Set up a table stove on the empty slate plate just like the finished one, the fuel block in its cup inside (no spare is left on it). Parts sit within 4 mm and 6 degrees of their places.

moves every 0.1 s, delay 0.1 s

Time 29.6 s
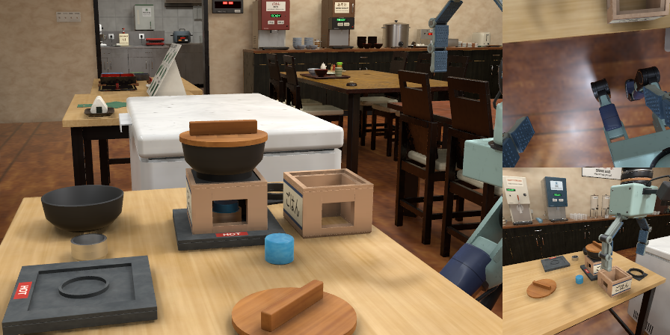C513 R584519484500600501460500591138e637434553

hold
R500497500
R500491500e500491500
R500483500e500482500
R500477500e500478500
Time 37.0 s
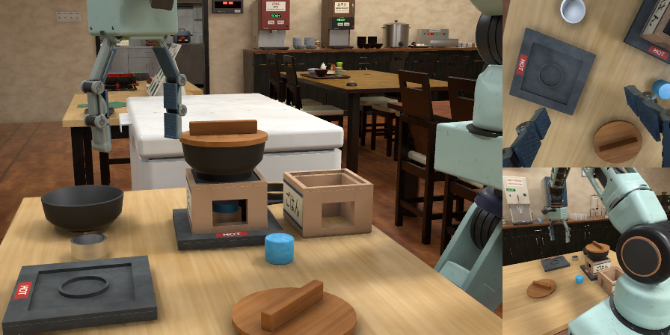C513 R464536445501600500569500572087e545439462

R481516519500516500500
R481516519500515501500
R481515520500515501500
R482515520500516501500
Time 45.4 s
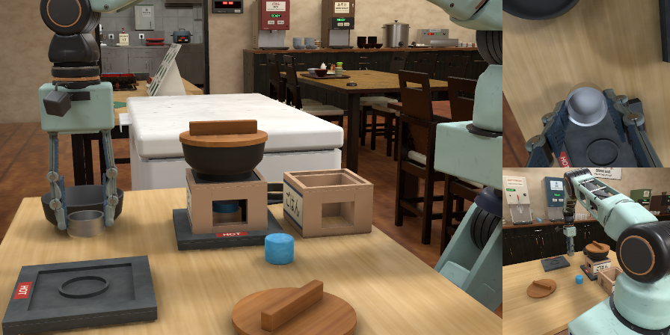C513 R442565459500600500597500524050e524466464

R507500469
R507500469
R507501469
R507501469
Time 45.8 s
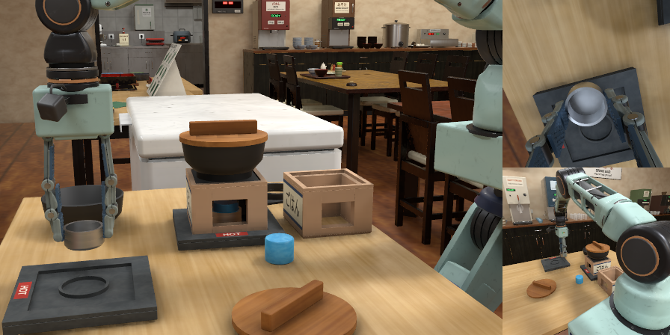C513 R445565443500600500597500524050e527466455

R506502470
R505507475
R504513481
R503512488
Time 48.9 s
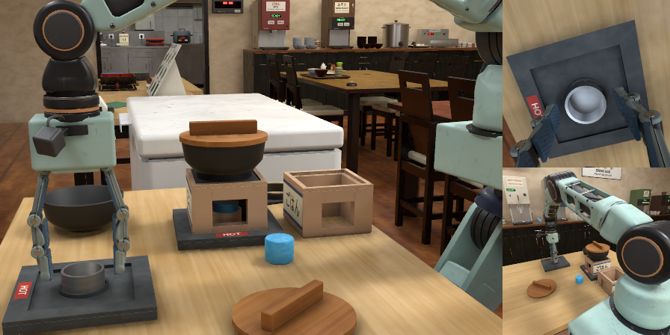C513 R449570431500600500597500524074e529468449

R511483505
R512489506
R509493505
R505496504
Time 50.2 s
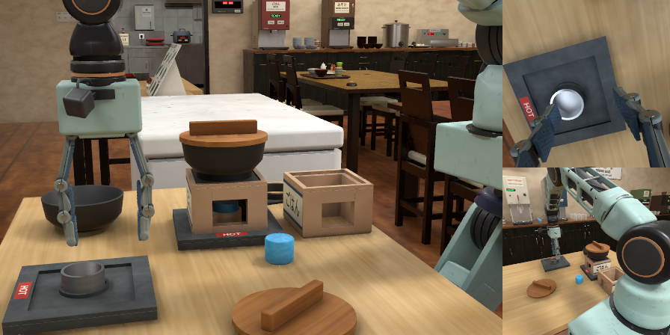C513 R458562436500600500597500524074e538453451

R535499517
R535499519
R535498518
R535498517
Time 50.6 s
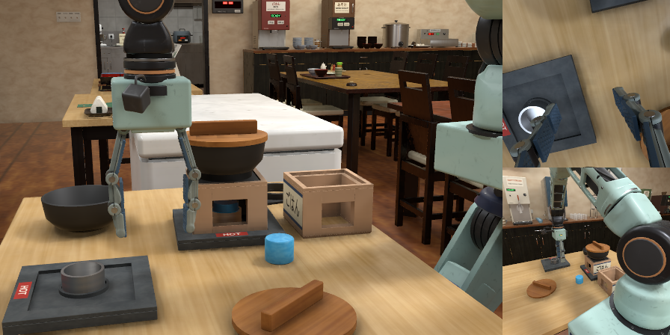C513 R472562443500600499597501524074e545444454

R535499517
R534499518
R535499518
R535499517
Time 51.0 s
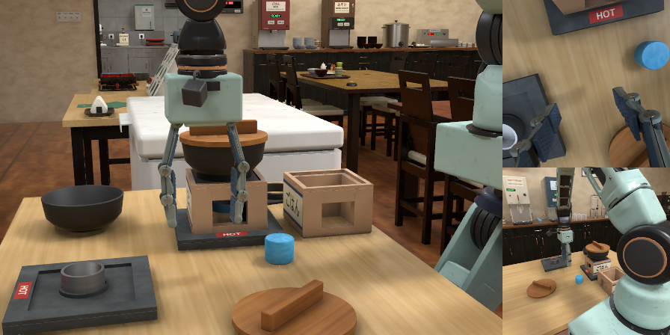C513 R489561452499600499597501524074e556432459

R535500517
R534502517
R529506516
R524509514
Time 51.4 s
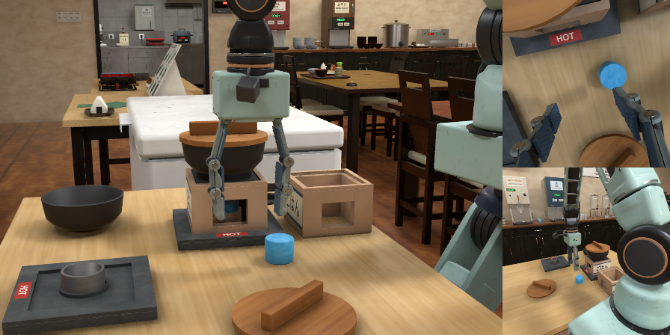C513 R504562459500600499597501524074e563426464

R517509510
R511506507
R505503504
hold
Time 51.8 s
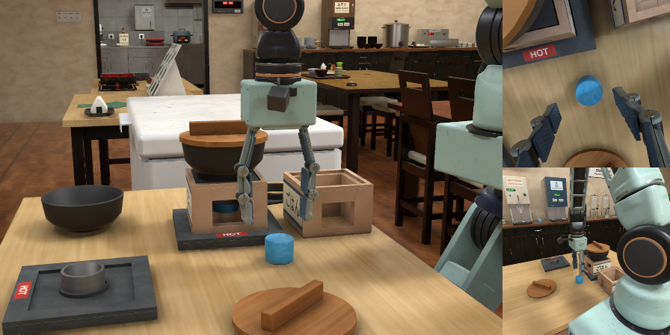C513 R511565463500600500597500524074e564425465

hold
R500503500
R500506500
R500511500
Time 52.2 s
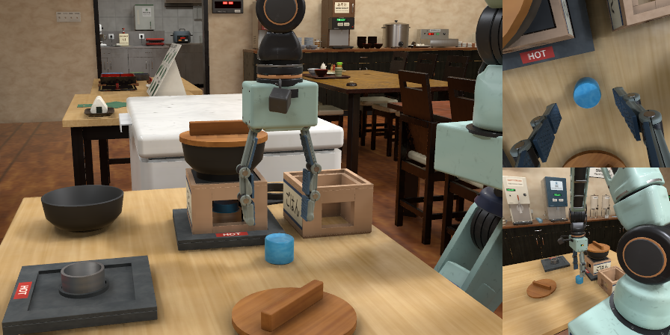C513 R511566464500600500597500524074e563426465

R500514500
R501514500
R501511500
R500508500
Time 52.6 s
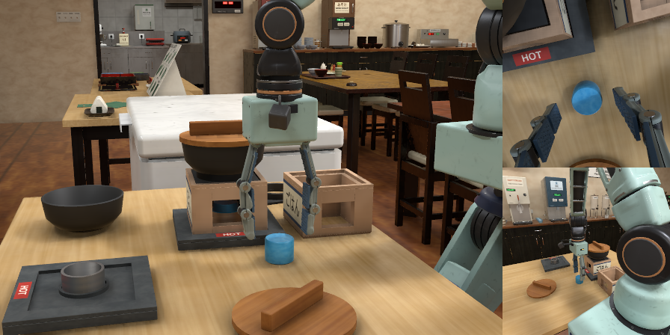C513 R511572464500600500597500524074e559429463

R500505500
R500502500
hold
hold
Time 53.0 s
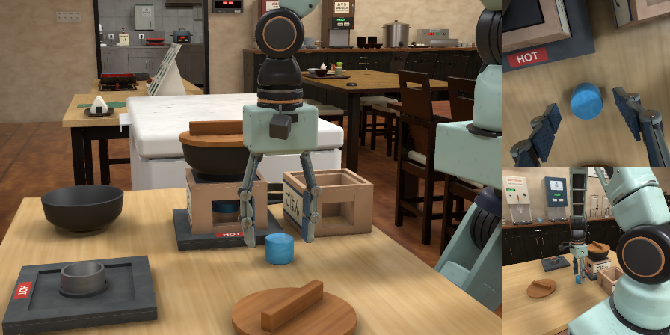C513 R511573464500600500597500524074e558429463

R500500500500500500462
hold
hold
hold
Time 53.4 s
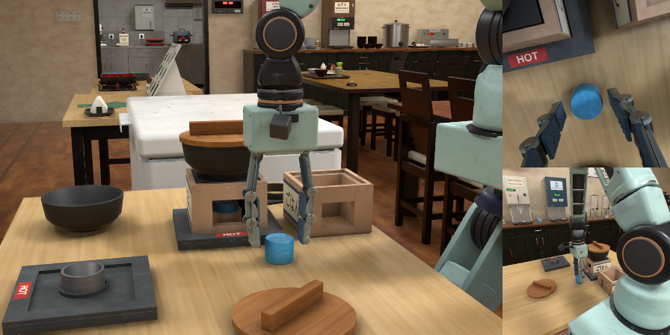C513 R511573464500600500597500524047e558429463

hold
hold
hold
R500500500500500500493
R500500500500500500504
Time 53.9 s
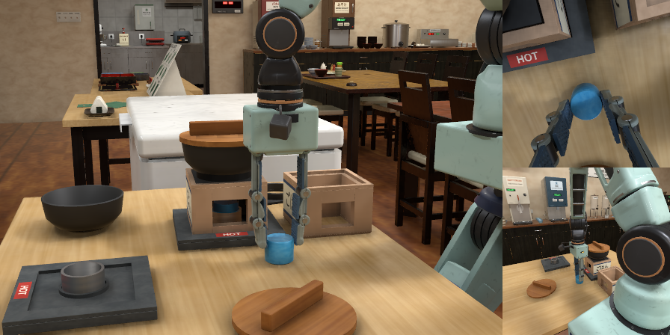C513 R511573464500600500597500524041e558429463

hold
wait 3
R498493499
R496484498
R492476496
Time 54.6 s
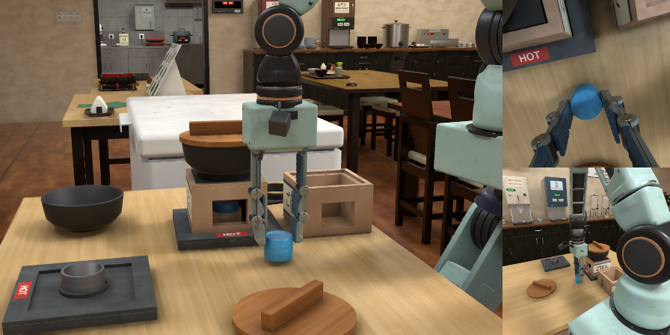C513 R510570463500600500597500524041e560428464

R486473493
R478475488
R473481485
R470488484
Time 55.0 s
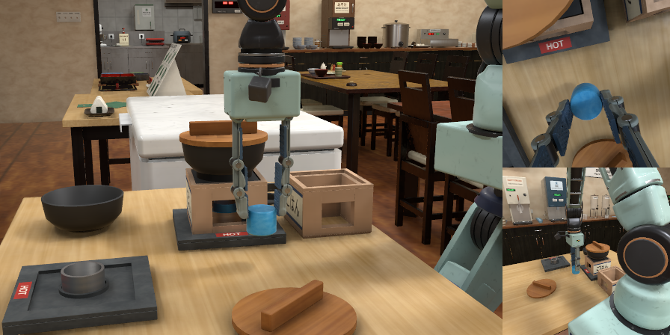C513 R501559458500600500597500524041e563427463

R468493484
R466496483
R465499483
R466500483
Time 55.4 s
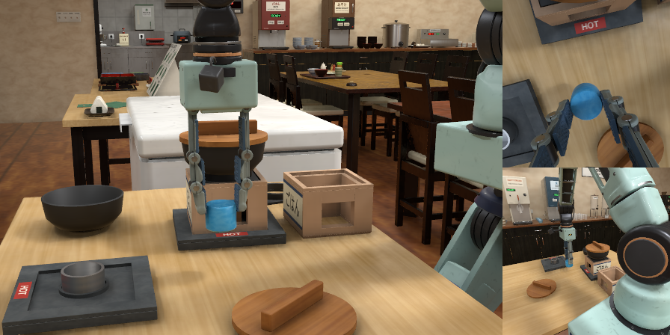C513 R487557451501600500597499524041e555433458

R467500482
R467500482
R465501482
R465501483
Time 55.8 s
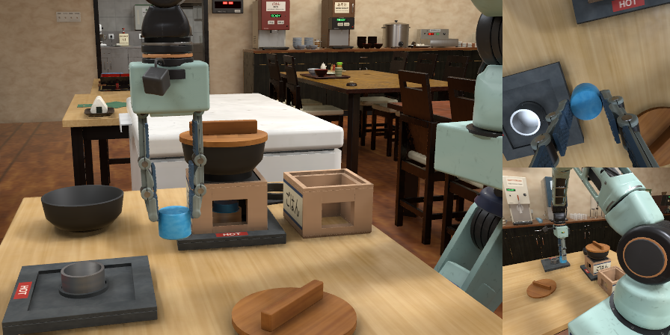C513 R472557443501600500597499524041e546443453

R466500484
R466500483
R468502483
R471506485
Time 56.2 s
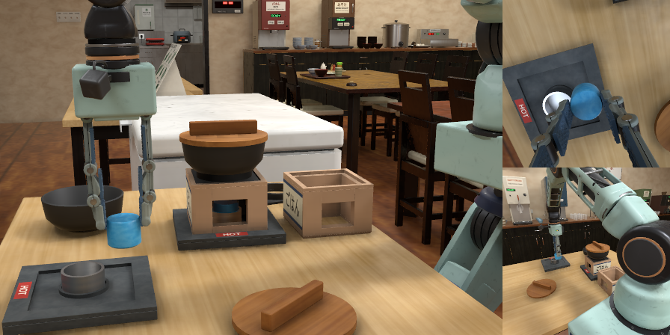C513 R457558435501600500597499524041e536455450

R476510488
R484510491
R490507494
R495503497
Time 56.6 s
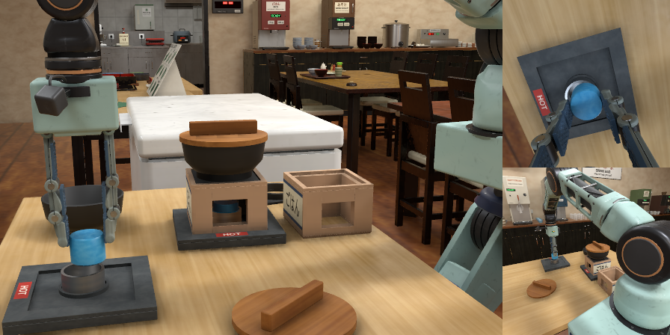C513 R449562431501600500597499524041e530465449

hold
hold
hold
hold
R499501500
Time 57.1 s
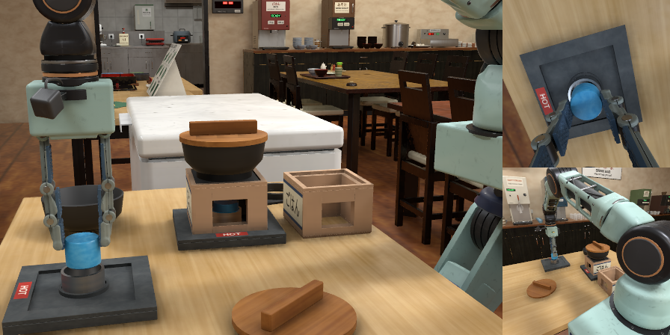C513 R449562431500600500597500524041e530465449

R498504500
R498507501
R499509500
R500510500
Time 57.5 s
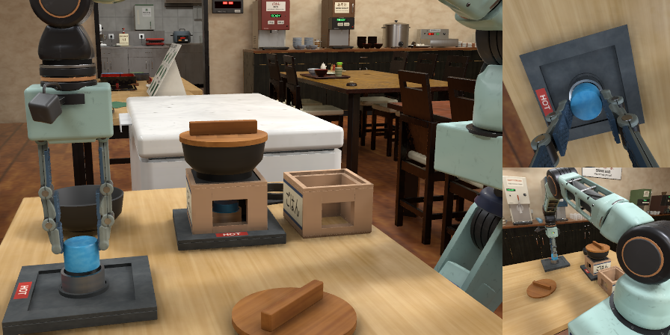C513 R448564431500600500597500524041e529467449

R500510500
R500508500
R500507500
R500506500
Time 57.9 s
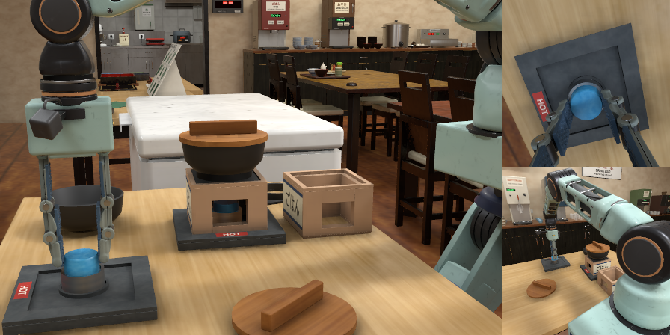C513 R448568431500600500597500524041e529469449

R500504500
hold
hold
R500502500500500500529
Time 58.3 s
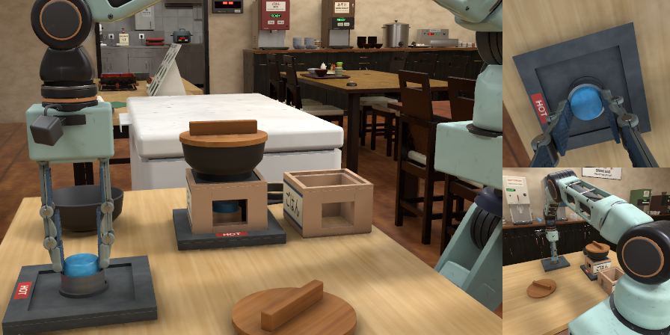C513 R448569431500600500597500524041e529469449

hold
hold
hold
hold
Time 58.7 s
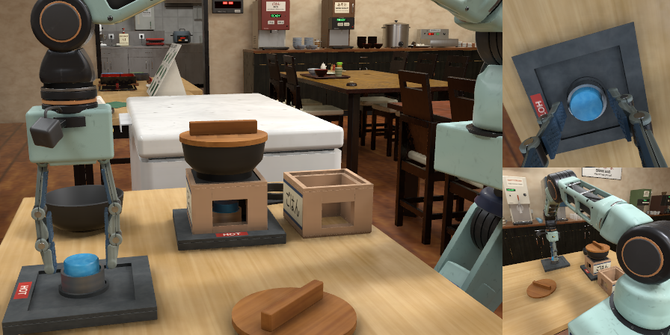C513 R448570431500600500597500524070e528469449

hold
R500497500
R500493500
R500487500
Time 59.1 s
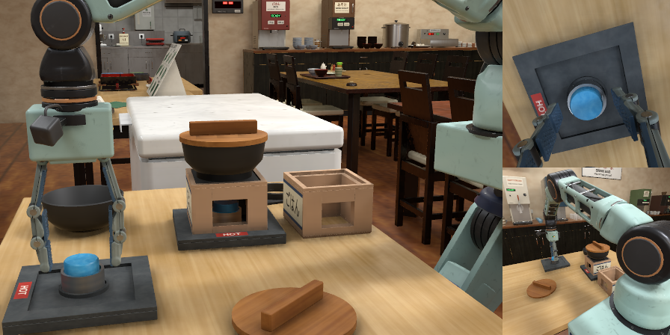C513 R448568431500600500597500524070e529469449

R500481500
R501479500500500500510
R505481502
R506486502
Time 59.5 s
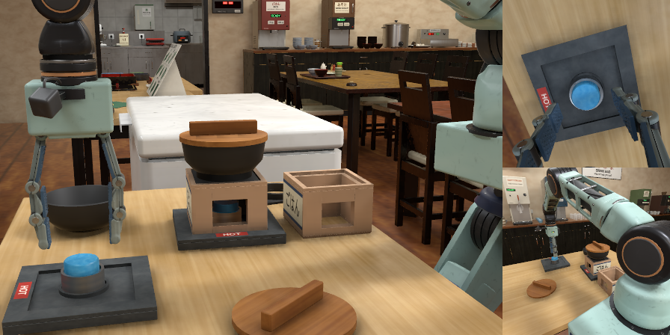C513 R449560431500600500597500524078e531464450

R505490502
R503495501
hold
hold
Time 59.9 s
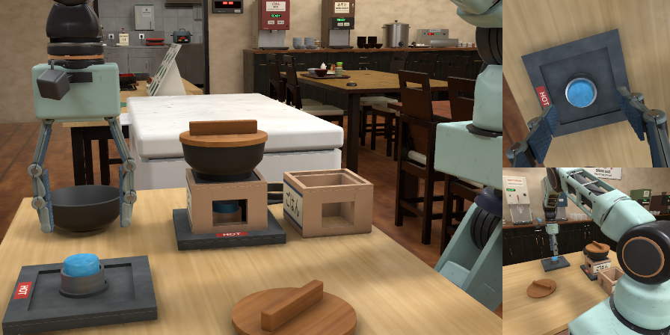C513 R450557432500600500597500524080e532461450

hold
R507497502500497500540
R516492505500493500540
R527486507500489500540
R534483508500485500540
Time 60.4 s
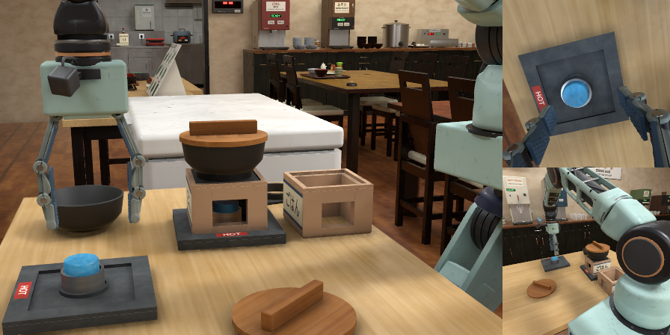C513 R455555433500600500595500531096e538453451

R536481510500484500535
R536481511500484499500
R537482511501484499500
R537482510501484499500
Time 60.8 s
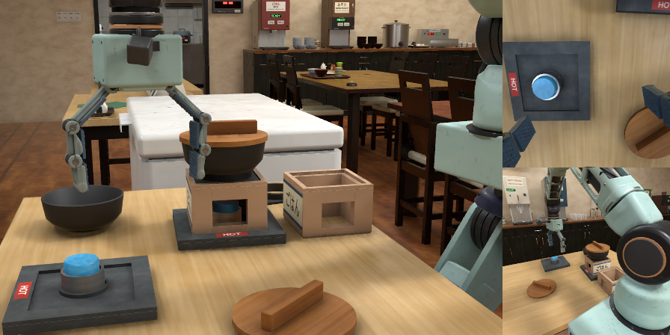C513 R471547438500600499585501553137e551437456

R537481510501484499500
R536481512500484499500
R535485514500484499500
R533489518501484498500
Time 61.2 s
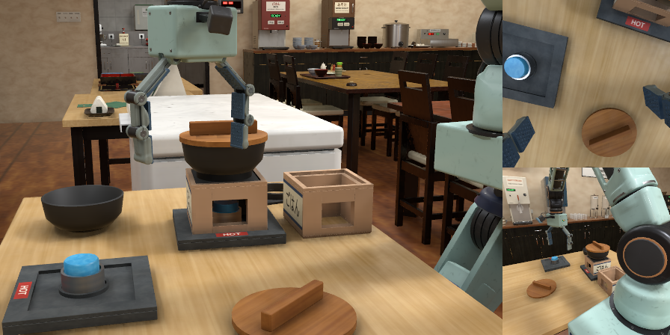C513 R487539443499600499569501572138e564426464

R530493522501484498500
R528495524500485499500
R528496525500485499500
R528496524501484499500
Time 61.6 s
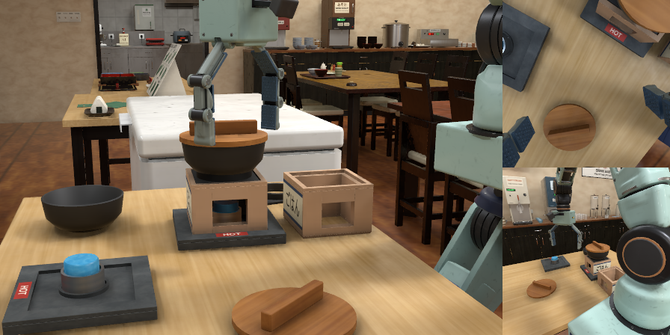C513 R501536452500600499550501587138e575420472

R527496524501484499500
R527496524501484499500
R528496525500484499500
R528496524500484499500
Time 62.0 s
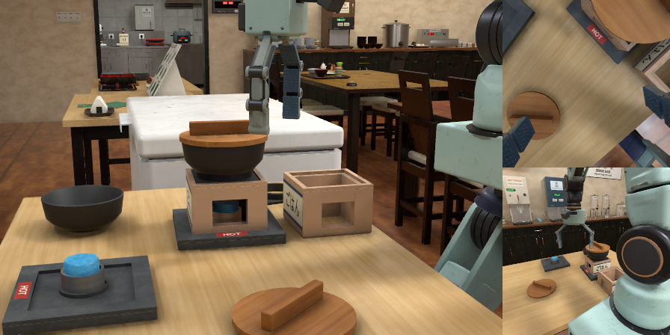C513 R513534463500600500526500597138e587416480

R528496524501485499500
R527497524501485499500
R523502527501486500500
R517508530500488500500
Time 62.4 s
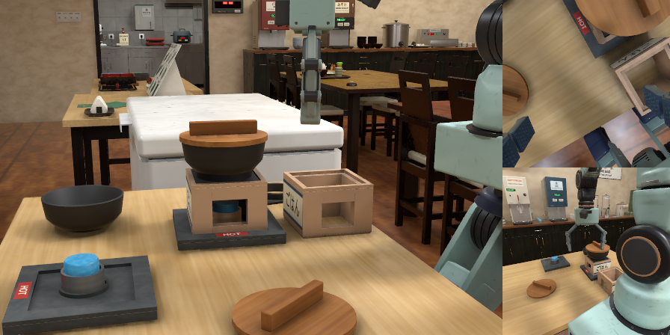C513 R525533474500600500502500600138e599414486

R511515533500490499500
R507520535501492499500
R505522536501493499500
R505522536501493500500
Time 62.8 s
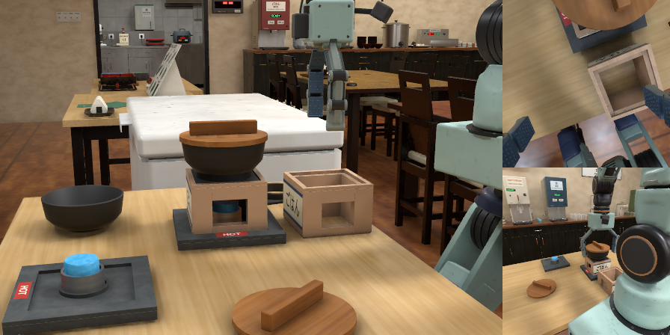C513 R529540489500600500487500599138e596414487

R505520533501494500500
R504516528501494500500
R503512520501496500500
R502508513501498500500
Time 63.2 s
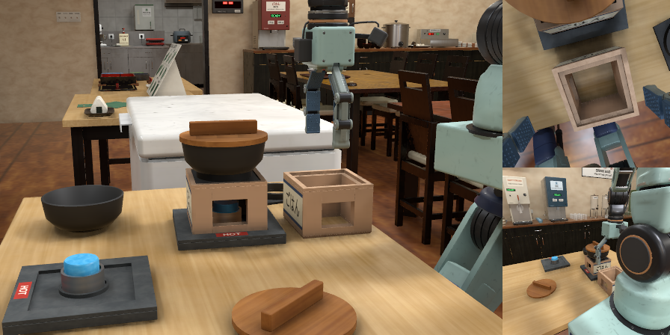C513 R531548503501600500478500597138e589415487

R501504506
hold
R500500500
hold
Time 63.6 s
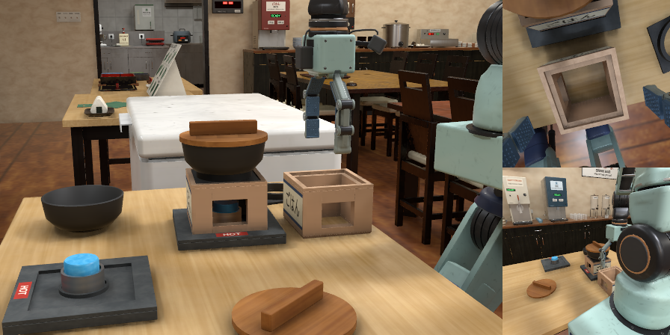C513 R532550505501600500477500597138e588415487

hold
R500504500
R500508500
R500514499
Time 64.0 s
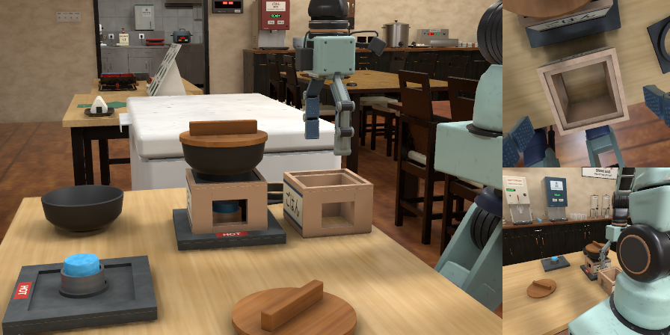C513 R532551505501600501477500597138e586416486

R501518499
R500520499
R500520499500501501500
R500520500
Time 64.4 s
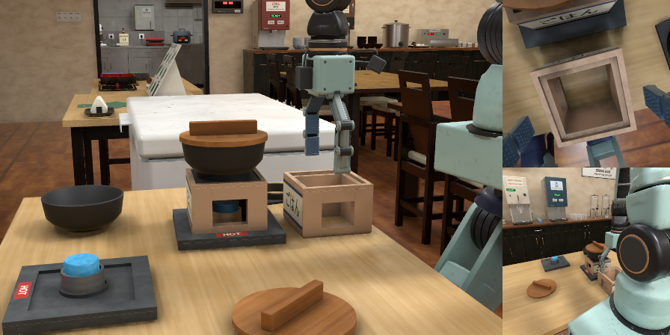C513 R532560504501600501477500597138e578418485

R500519500
R500517500
R500514500
R500511500
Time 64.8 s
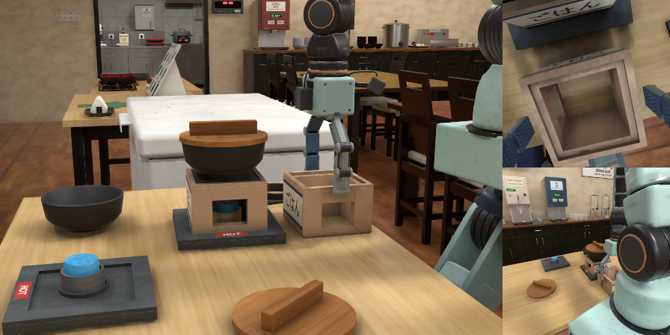C513 R532568504500600501478499597138e569421486

R500507500
R500503500
hold
hold
R500500500500500500472
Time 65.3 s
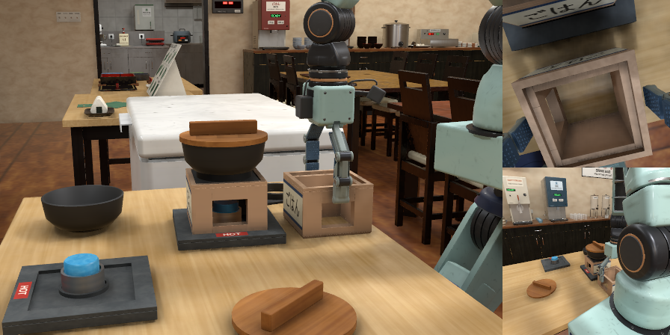C513 R532570504500600501478499597138e567421486

hold
hold
hold
hold
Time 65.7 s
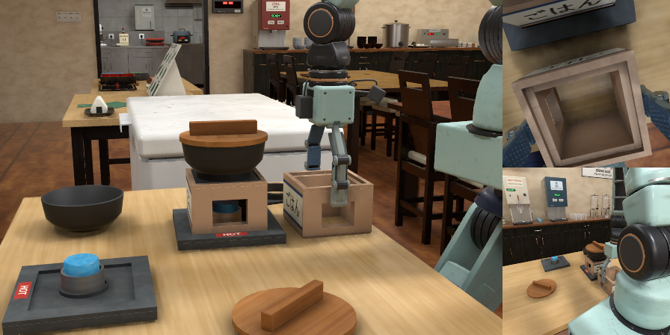C513 R532570505500600501478499597119e567421486

hold
hold
hold
R501494499
R501486498
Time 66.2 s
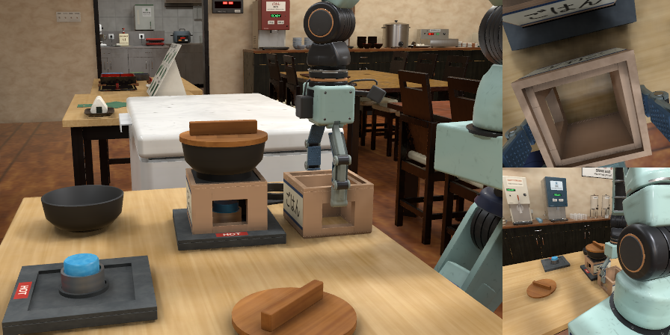C513 R532569504500600501477499597119e568421486

R501475497
R500468494
R502468489
R504471484
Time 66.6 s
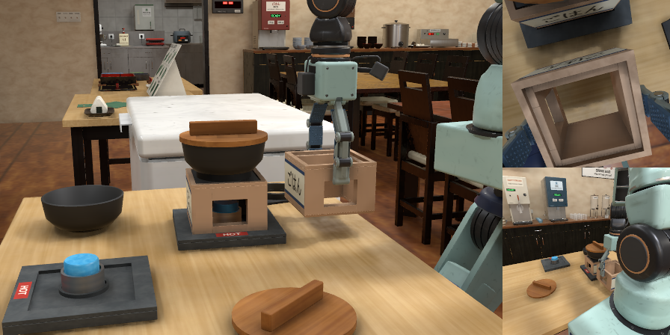C513 R533557501500600501478499597119e583416485

R504474480
R503477477
R502483472499502500500
R501488468499504500500
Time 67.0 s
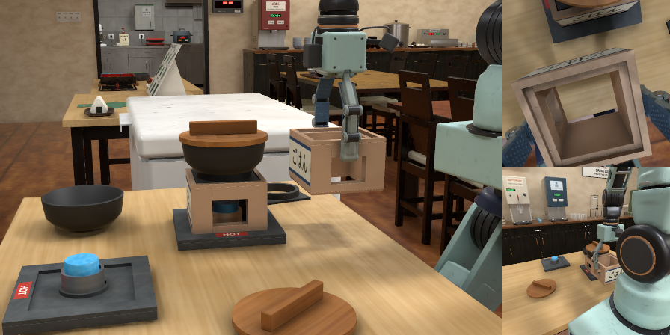C513 R534547491500600501479499598119e596414487

R501490467500504499500
R501491467500503500500
R500491468499504500500
R499491469499505500500
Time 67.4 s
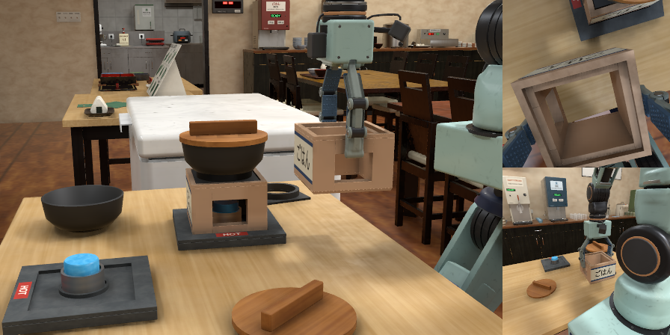C513 R535544478500600502484498599119e598414487

R493495474499508500500
R487498479499511500500
R484499482499513500500
R485499482499513500500
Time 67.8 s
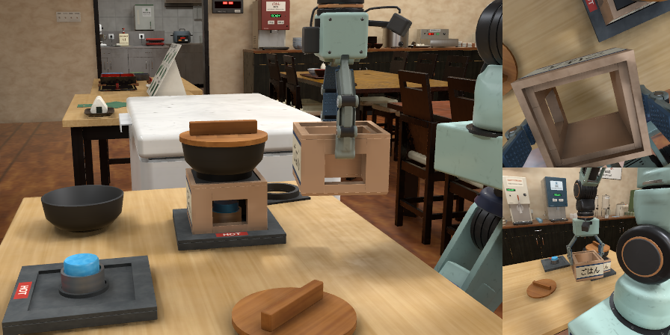C513 R530542467501600501501499600119e594414483

R485499481500513500500
R484499482500513501500
R484499482500513501500
R484498481499514500500
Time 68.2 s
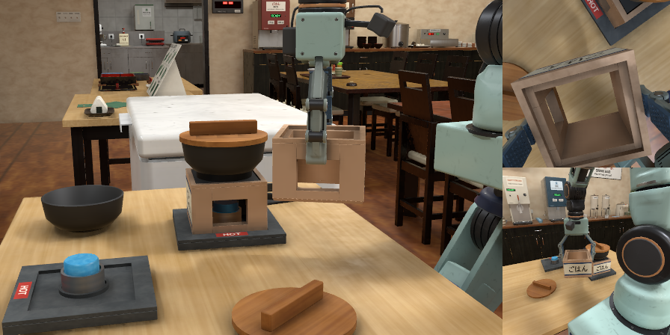C513 R523542458501600501522499598119e587416478

R484498481499513500500
R485499483500513501500
R483499484500513501500
R479500485500513500500
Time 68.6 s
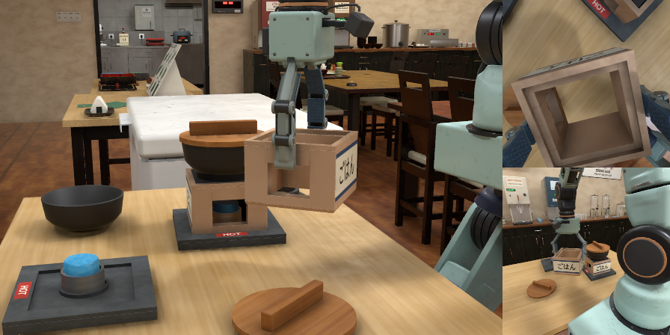C513 R516542450501600500542499591119e581418473

R474501488500513500500
R472501491500513501500
R471501492499513501500
R471502492499513501500
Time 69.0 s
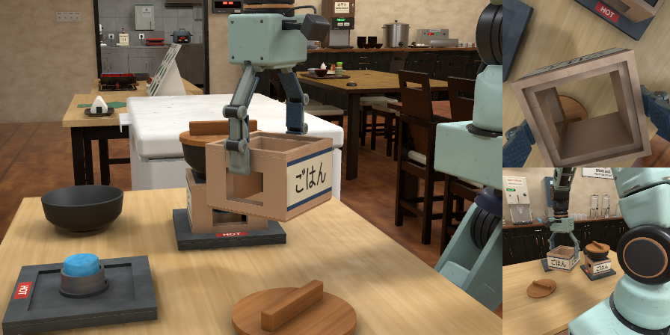C513 R504543446501600500560499580119e571422467

R471502492500514501500
R471502492500513500500
R471502492500513500500
R471502492500513501500
